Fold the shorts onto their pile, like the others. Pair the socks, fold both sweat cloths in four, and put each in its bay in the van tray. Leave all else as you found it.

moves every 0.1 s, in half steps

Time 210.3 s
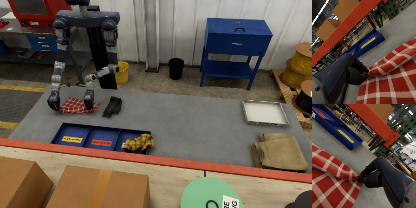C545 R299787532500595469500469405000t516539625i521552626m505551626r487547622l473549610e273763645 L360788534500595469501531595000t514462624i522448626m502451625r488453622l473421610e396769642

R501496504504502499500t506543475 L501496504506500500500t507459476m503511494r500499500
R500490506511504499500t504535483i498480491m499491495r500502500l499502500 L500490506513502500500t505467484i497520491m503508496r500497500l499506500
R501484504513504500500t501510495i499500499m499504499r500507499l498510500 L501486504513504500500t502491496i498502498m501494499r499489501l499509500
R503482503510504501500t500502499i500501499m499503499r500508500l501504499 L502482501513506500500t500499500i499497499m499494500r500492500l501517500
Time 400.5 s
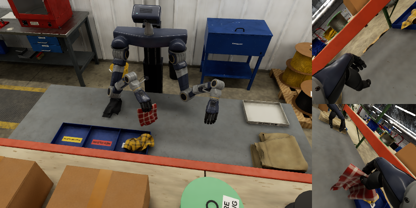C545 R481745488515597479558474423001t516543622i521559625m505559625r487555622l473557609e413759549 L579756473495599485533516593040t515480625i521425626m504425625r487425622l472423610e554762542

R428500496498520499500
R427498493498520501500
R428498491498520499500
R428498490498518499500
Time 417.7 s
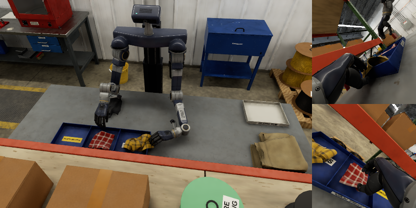C545 R409762472497598480486479403040t515520624i521574625m504575625r487575622l472577609e408767568 L488785449427561470557579523022t515471624i521435625m504434625r487436622l472434610e533765542

Lt501491498i500506499m500504499r500504500l500504500
Lt500500501i500501500m499500500
Lt500496499i500502500m500501500
Lt499503502i500499501m500501501r500497500l500497500
Lt500498499i500502500m500501500r500501500l500501500
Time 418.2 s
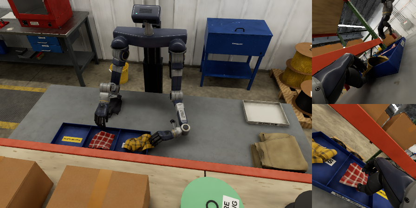C545 R409762472497598480486479403040t515520624i521574625m504575625r487575622l472577609e408767568 L488785449427561470557579523015t515467624i521438625m504437625r487439622l472437610e533765542

Lt500500501m500503500r500501500l501500500
Lt500497499m500501499r500504500l500504500
Lt501491498i500504499m500502500r500503500
Lt500499500i500501500m500500501r500503500l500503500
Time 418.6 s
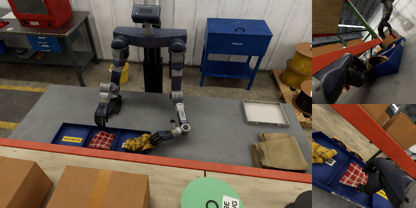C545 R409762472497598480486479403040t515520624i521574625m504575625r487575622l472577609e408767568 L488785449427561470557579523007t516462623i521442625m504439625r487443622l472440610e533765542

Lt500495499i500503499m500502500
Lt499504501i500498500m500499500l500502500
Lt500497499i500502499m500502499r500501500
Lt501491497i500505499m500503499
Lt502486495i499507498m500504498
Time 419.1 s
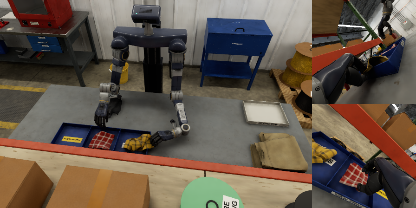C545 R409762472497598480486479403040t515520624i521574625m504575625r487575622l472577609e408767568 L488785449427561470557579523002t516459622i521444624m504440625r487444622l472443610e533765542

Lt501490496m500503499
Li499506498r500501500
Lt501491497
Ll501501500
Lm500502499
Lt502490496m500503499r500501500
Li500507498
hold
Ll500501500
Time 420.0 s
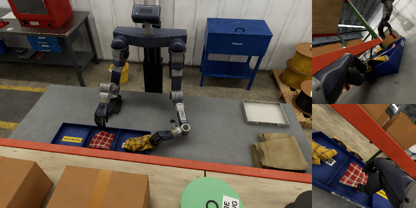C545 R409762472497598480486479403040t515520624i521574625m504575625r487575622l472577609e408767568 L488785449427561470557579523000t515458622i521444625m504442624r487446622l473444610e533765542

hold
hold
L501484502501498498500
L503470503501498496500
L501460504501498496500
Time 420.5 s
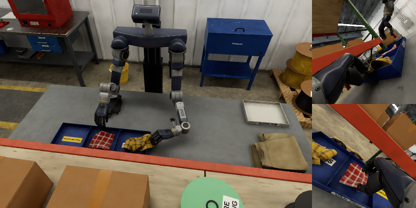C545 R409762472497598480486479403040t515520624i521574625m504575625r487575622l472577609e408767568 L489781449428563470558578524000t515458622i521444625m504442624r487446622l473445610e533766543

L500450506501494496500
L498446506502492494500
L497444503504492495500
L493446502504490495500
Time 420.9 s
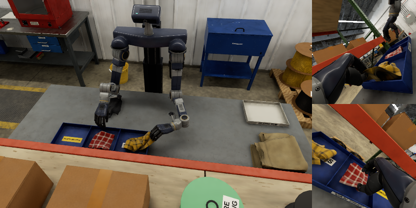C545 R409762472497598480486479403040t515520624i521574625m504575625r487575622l472577609e408767568 L488771450432566468560575528000t515458622i521444625m504442624r487446622l473445610e533767546

L490446505504488493500
L488446507504486493500
L486446506502484494500
L486446506502484494500
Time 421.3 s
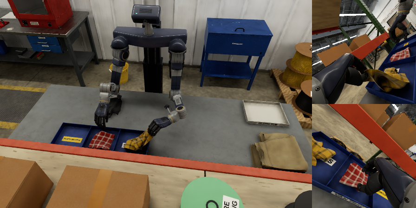C545 R409762472497598480486479403040t515520624i521574625m504575625r487575622l472577609e408767568 L486758450441571462560570538000t515458622i521444625m504442624r487446622l473445610e532768548

L486446506504484495500
L488446505504482495500
L491444504504482495500
L493444504503484497500
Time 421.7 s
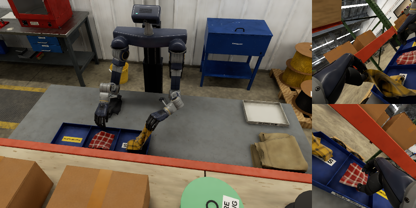C545 R409762472497598480486479403040t515520624i521574625m504575625r487575622l472577609e408767568 L483746451449575457557567548000t515458622i521444625m504442624r487446622l473445610e531768548

L497444503503482497500
L499444502504482495500
L500444500503482497500
L498446499505480497500
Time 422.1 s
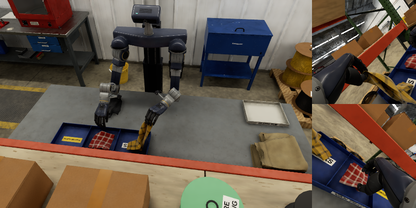C545 R409762472497598480486479403040t515520624i521574625m504575625r487575622l472577609e408767568 L483734450458577452551564558000t515458622i521444625m504442624r487446622l473445610e529766543

L498444501505480497500
L499442502503480497500
L498444499503480497500
L497444497503480497500
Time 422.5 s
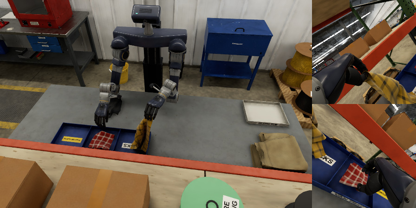C545 R409762472497598480486479403040t515520624i521574625m504575625r487575622l472577609e408767568 L483722450467580449543561567000t515458622i521444625m504442624r487446622l473445610e525761535

L499444496503480497500
L499444498502482499500
L499446498502482499500
L499448496502482499500
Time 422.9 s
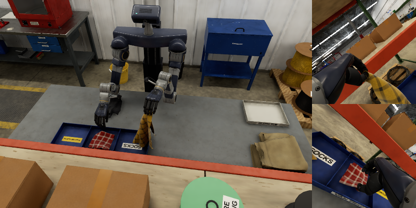C545 R409762472497598480486479403040t515520624i521574625m504575625r487575622l472577609e408767568 L483711449475581447534559573000t515458622i521444625m504442624r487446622l473445610e520754526

L504450495501484498500
L506450495501484498500
L510450495502484499500
L514448494500486500500
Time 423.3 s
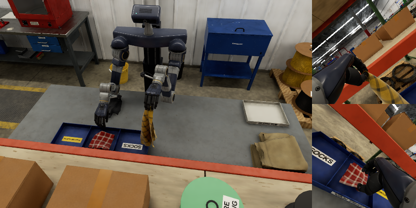C545 R409762472497598480486479403040t515520624i521574625m504575625r487575622l472577609e408767568 L485699446483582445524557578000t515458622i521444625m504442624r487446622l473445610e516745519

L519448493500486500500
L521450494501486498500
L521452492500486500500
L521454492500488500500
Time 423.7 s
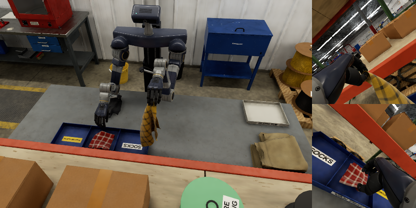C545 R409762472497598480486479403040t515520624i521574625m504575625r487575622l472577609e408767568 L489688444489582444516557581000t515458622i521444625m504442624r487446622l473445610e514735513

L521460492500490500500
L516470494500492500500
L511480497
L506490502498498499500
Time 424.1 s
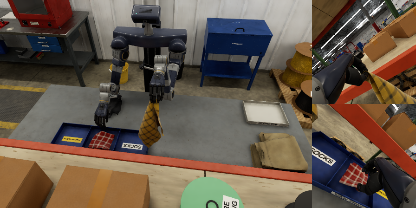C545 R409762472497598480486479403040t515520624i521574625m504575625r487575622l472577609e408767568 L492682443492582444512557582000t515458622i521444625m504442624r487446622l473445610e513729509

L503496503
hold
hold
B498500500
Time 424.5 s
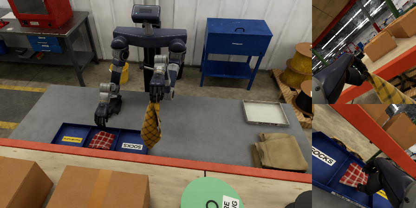C545 R409762472497598480486479403040t515520624i521574625m504575625r487575622l472577609e408767568 L492682443493582443512557581000t515458622i521444625m504442624r487446622l473445610e513729509

B491501500
B480502500
L503494511499500502500 B468503500
B459503500
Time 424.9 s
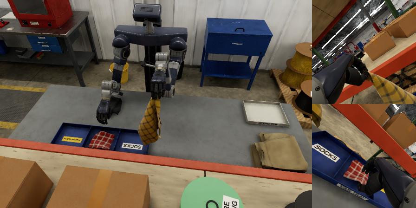C545 R411762482497598480486480403040t515520624i521574625m504575625r487575622l472577609e410767576 L494683452492582444512557581000t515458622i521444625m504442624r487446622l473445610e515729517

B451504500
B444504500
B439505501
B437505501
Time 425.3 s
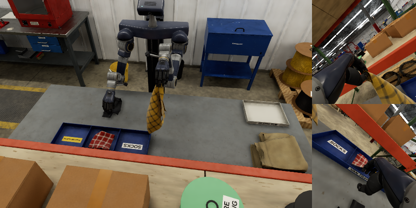C545 R417762508497598480486479403040t515520624i521574625m504575625r487575622l472577609e415767600 L500682478492582444512557581000t515458622i521444625m504442624r487446622l473445610e520729541

B436505500
B437505500
L502500501 B441505500
B446505500
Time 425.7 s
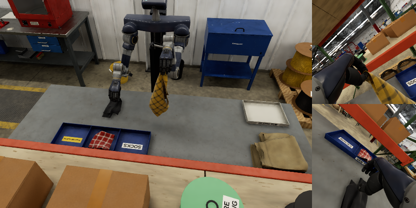C545 R423762535497598479486479403040t515520624i521574625m504575625r487575622l472577609e421767627 L506682506492582443512557581000t515458622i521444625m504442624r487446622l473445610e526729569

B452504500
B461503500
B471502500
B481502500
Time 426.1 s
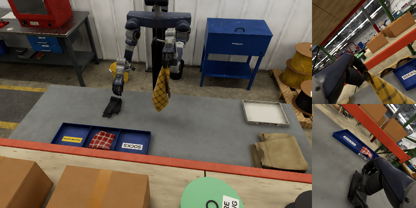C545 R426762550497598479486479403040t515520624i521574625m504575625r487575622l472577609e425766645 L509682520492582443512557581000t515458622i521444625m504442624r487446622l473445610e530729586

B492501500
hold
hold
hold
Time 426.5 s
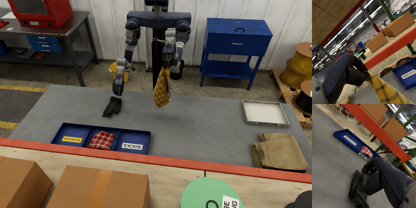C545 R426763550497598480486480403040t515520624i521574625m504575625r487575622l472577609e425766647 L510683521492582444512557582000t515458622i521444625m504442624r487446622l473445610e531729588

hold
hold
hold
hold
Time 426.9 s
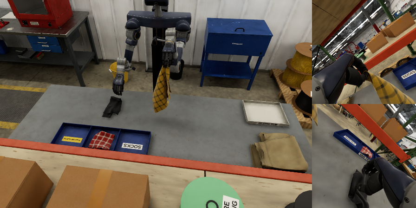C545 R426762551497598480486479403040t515520624i521574625m504575625r487575622l472577609e425767647 L510682522492582443512557581000t515458622i521444625m504442624r487446622l473445610e531729588

hold
hold
hold
hold
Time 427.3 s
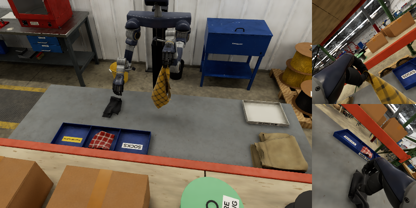C545 R426762551497598480486479403040t515520624i521574625m504575625r487575622l472577609e425767647 L510682522492582444512557581000t515458622i521444625m504442624r487446622l473445610e531729588

hold
hold
hold
hold
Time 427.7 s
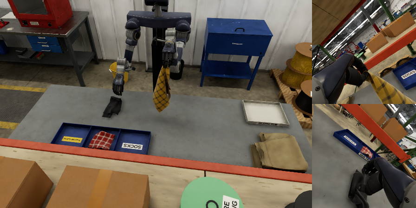C545 R426762551497598480486479403040t515520624i521574625m504575625r487575622l472577609e425767647 L510682522492582444512557581000t515458622i521444625m504442624r487446622l473445610e531729588

hold
hold
hold
hold
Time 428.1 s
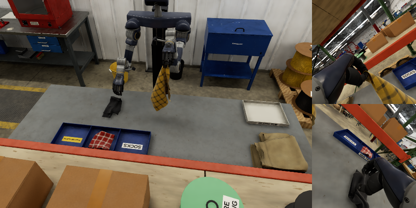C545 R426762551497598480486479403040t515520624i521574625m504575625r487575622l472577609e425767647 L510682522492582444512557581000t515458622i521444625m504442624r487446622l473445610e531729588

hold
hold
hold
hold
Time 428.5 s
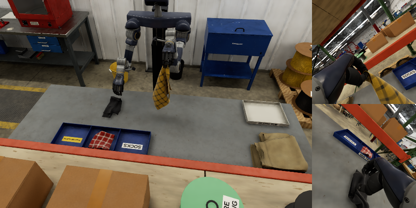C545 R426762551497598480486479403040t515520624i521574625m504575625r487575622l472577609e425767647 L510682522492582444512557581000t515458622i521444625m504442624r487446622l473445610e531729588

hold
hold
hold
hold
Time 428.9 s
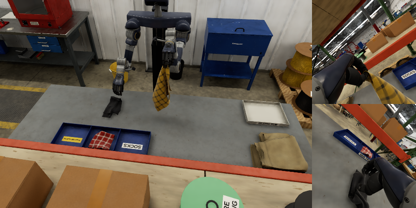C545 R426762551497598480486479403040t515520624i521574625m504575625r487575622l472577609e425767647 L510682522492582444512557581000t515458622i521444625m504442624r487446622l473445610e531729588

hold
hold
hold
hold
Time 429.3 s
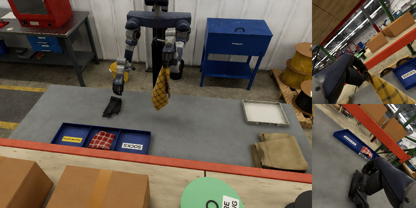C545 R426762551497598480486479403040t515520624i521574625m504575625r487575622l472577609e425767647 L510682522492582444512557581000t515458622i521444625m504442624r487446622l473445610e531729588

hold
hold
hold
hold
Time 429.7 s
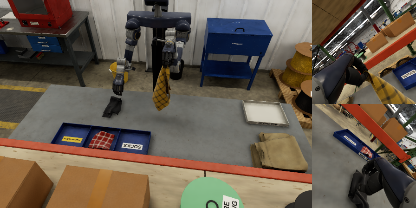C545 R426762551497598480486479403040t515520624i521574625m504575625r487575622l472577609e425767647 L510682522492582444512557581000t515458622i521444625m504442624r487446622l473445610e531729588

hold
hold
hold
hold
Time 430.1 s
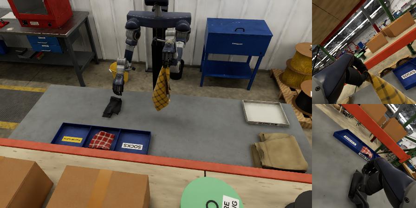C545 R426762551497598480486479403040t515520624i521574625m504575625r487575622l472577609e425767647 L510682522492582444512557581000t515458622i521444625m504442624r487446622l473445610e531729588

hold
hold
hold
hold
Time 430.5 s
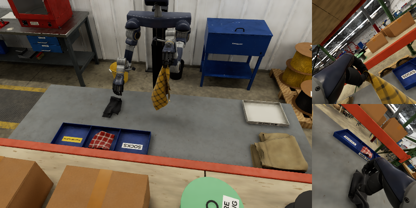C545 R426762551497598480486479403040t515520624i521574625m504575625r487575622l472577609e425767647 L510682522492582444512557581000t515458622i521444625m504442624r487446622l473445610e531729588

R506496502499500496500 L505498504500506500500
R513492500498498491500 L507498506500510500500
R520490497500496487500 L510500507500516500500
R523488498501496484500 L513500506500520500500
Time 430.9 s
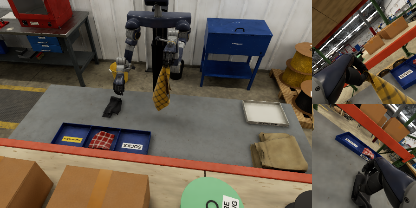C545 R429761550505598479486480403040t515520624i521574625m504575625r487575622l472577609e425766646 L511682522487582445520557580000t515458622i521444625m504442624r487446622l473445610e532729588

R526488497499496481500 L515500506498520501500
R524486495499498481500 L512500508498522501500
R524486497499498481500 L510500507500522500500
R524488497499496483500 L512502508500522500500
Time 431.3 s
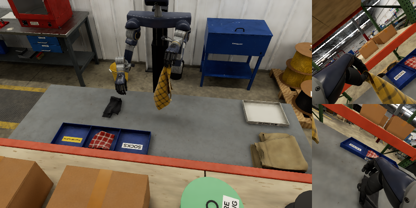C545 R435758549519596479486482403040t515520624i521574625m504575625r487575622l472577609e425765644 L513683523478582447532558575000t515458622i521444625m504442624r487446622l473445610e535730588

R524490497499496483500 L512502508499522502500
R524488497499498481500 L512500508499520502500
R524488497499498481500 L513498506500520500500
R524488495497498482500 L512498508500522500500
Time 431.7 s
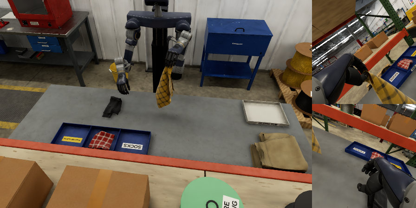C545 R441756548533592479485483403040t515520624i521574625m504575625r487575622l472577609e425765642 L515683525469581451544558569000t515458622i521443625m504442624r487446622l473445610e538730587

R524488495497498482500 L512498508500522500500
R524490495499498481500 L510498507499520502500
R524490497501498482500 L510500509499520502500
R524490497499500483500 L510502509500522500500
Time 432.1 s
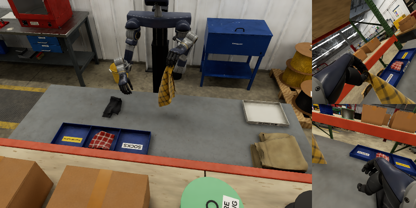C545 R447753546546586479484485402040t515520624i521574625m504575625r487575622l472577609e426765641 L517683526461581457554559560000t515458622i521443625m504442624r487446622l473445610e541729586

R526492497499500483500 L510500507500522500500
R526492497499500481500 L512500508500522500500
R524492497499500481500 L512500508499522502500
R524492497499500483500 L510500509499520502500
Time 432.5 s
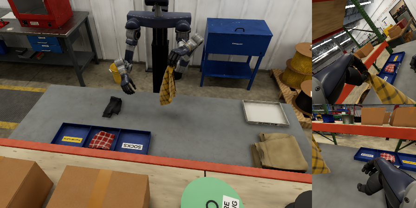C545 R453751545558579479482487403040t515520624i521574625m504575625r487575622l472577609e427765641 L519683528454581464563559550000t516458622i521443625m504443624r487446622l473445610e544726585

R526492497501500484500 L510500507500520500500
R526492497501500482500 L510500507500522500500
R526492497499500481500 L510500509499522502500
R526494497499500483500 L510500509499520502500e520492495
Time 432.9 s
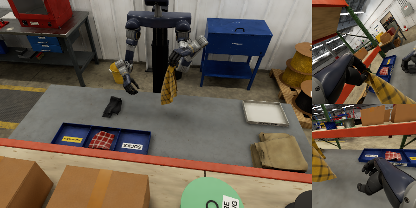C545 R459750544568570479481490402040t515520624i521574625m504575625r487575622l472577609e429766642 L521684529448580471570560539000t516458622i521443625m504443624r487446622l473445610e546724583

R526492497499500483500 L508498509500520500500e530492496
R524492497499500481500 L508500509500522500500e534492497
R526492497499500481500 L510500509499522502500e536492498
R526494497501500484500 L510500509499522502500e535494500
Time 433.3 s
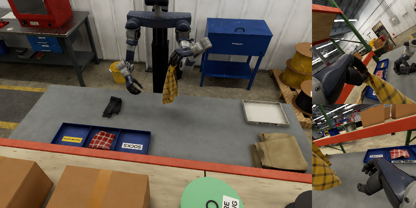C545 R466748543577560479479492402040t515520624i521574625m504575625r487575622l472577609e431767642 L523684531443580480575560526000t516458622i521443625m504443624r487446622l473445610e554722583

R526494497501502484500 L508500509499520502500e534488497
R526494497499502481500 L508500509500520500500e532488499
R526492497499500481500 L510500509500522500500e532484499
R526492497501500482500 L510500509499522502500e529484500
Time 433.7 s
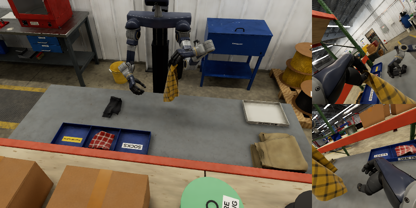C545 R472746541584549479478495403040t515520624i521574625m504575625r487575622l472577609e433767643 L525684533441580490579560513000t516458622i521443625m504443624r487446622l473445610e561720582

R528494498501502484500 L507500510499520502500e527484500
R528498498501502484500 L507500510499520502500e525486501
R526498497501502484500 L505500510499520502500e520480497
R521496498500502485500 L506500508499516502500e513482498
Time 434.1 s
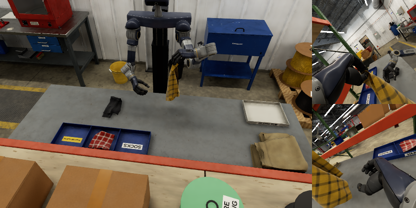C545 R477745540589539478476499403040t515520624i521574625m504575625r487575622l472577609e435768644 L526684534439579498579561502000t516458622i521443625m504443624r487446622l473445610e567716582

R513496500499500489500 L504500507500512500500e511486499
R508498500500500494500 L502498507500508500500
R504498501 L501498504500504500500
hold
